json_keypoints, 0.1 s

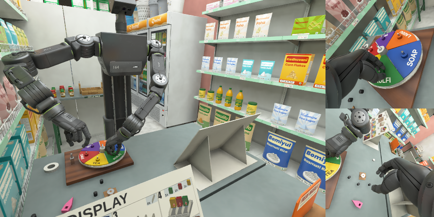R 521 -319 230, 1 0 -100, 49 87 0, 31, tips 12 17 105, 20 61 106, 5 61 106, -8 34 56, -18 33 50. L 379 -166 61, -6 0 -100, 54 84 -3, 9, tips 12 -28 104, 20 -45 105, 5 -52 105, -9 -36 48, -18 -35 44. Base. Camera 1103 -332 540, -81 49 -32, 51 86 3
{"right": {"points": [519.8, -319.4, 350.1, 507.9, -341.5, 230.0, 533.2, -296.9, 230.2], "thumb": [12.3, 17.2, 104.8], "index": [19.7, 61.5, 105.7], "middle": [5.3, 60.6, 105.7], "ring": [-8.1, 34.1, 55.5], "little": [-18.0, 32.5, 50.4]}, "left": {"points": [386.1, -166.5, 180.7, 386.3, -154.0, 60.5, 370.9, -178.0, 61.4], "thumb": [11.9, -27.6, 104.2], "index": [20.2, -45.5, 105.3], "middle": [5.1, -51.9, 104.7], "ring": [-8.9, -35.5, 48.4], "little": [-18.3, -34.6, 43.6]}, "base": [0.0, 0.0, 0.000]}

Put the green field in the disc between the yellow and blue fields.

{"right": {"points": [519.9, -319.8, 350.8, 507.8, -342.0, 230.7, 533.3, -297.2, 230.9], "thumb": [12.5, 16.7, 104.7], "index": [20.2, 61.0, 105.6], "middle": [5.3, 60.2, 105.6], "ring": [-8.1, 33.4, 55.6], "little": [-17.5, 32.4, 50.2]}, "left": {"points": [386.6, -165.2, 181.2, 383.3, -157.2, 61.1, 372.5, -174.0, 62.0], "thumb": [11.1, -33.0, 102.8], "index": [19.4, -44.3, 105.3], "middle": [5.0, -48.3, 102.5], "ring": [-9.0, -35.7, 48.4], "little": [-18.0, -34.6, 43.5]}, "base": [-0.1, 0.0, 0.000]}
